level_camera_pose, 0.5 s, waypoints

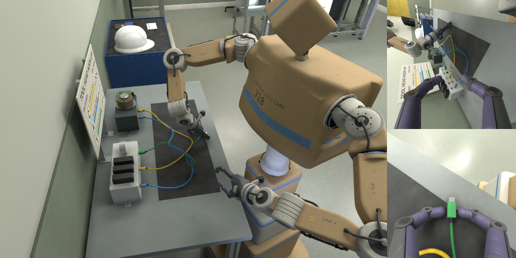R 44 970 1060, 41 84 36, 67 0 -74, 23, tips 0 -20 130, 0 19 131. L 87 781 630, -50 45 74, 25 89 -38, 36, tips 0 26 146, 0 -26 146. Base. Camera 975, -1 66 75, 100 1 0
R511743515541584536567500426023t500500500i500500500 L522695408450545574525589462036t500500500i500500500 B500500500

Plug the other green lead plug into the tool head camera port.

R511744515541584536567500426013t500505500i500495500 Li500499500
